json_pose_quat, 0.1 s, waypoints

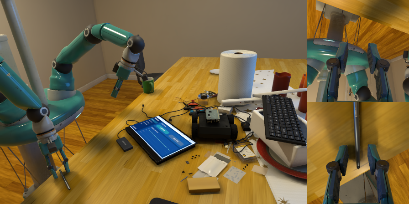R 442 -288 21, 26 -15 -95, -50 -87 0, 32. L 512 37 211, -46 -19 -87, 38 -93 0, 32. Camera 1025 -678 557, -38 82 -43, 92 38 -8
{"right": {"position": [0.442, -0.288, 0.021], "rotation": [0.039, 0.954, -0.257, 0.148], "gripper": 0.032}, "left": {"position": [0.512, 0.037, 0.211], "rotation": [0.052, 0.948, 0.185, -0.253], "gripper": 0.032}}

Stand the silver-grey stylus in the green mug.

{"right": {"position": [0.443, -0.289, 0.019], "rotation": [0.040, 0.955, -0.252, 0.149]}}
